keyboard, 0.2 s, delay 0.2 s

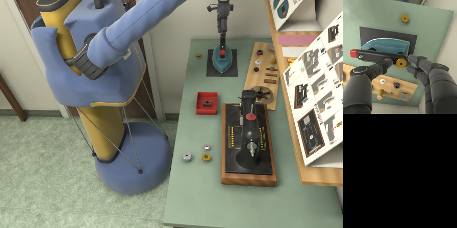R 204 862 1492, 0 100 0, 5 0 100, 37, tips 0 -30 177, 15 30 178, -15 29 178. Base. Camera 1801, -7 70 71, 100 9 0

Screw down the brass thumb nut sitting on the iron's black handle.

> d1 w1 q22
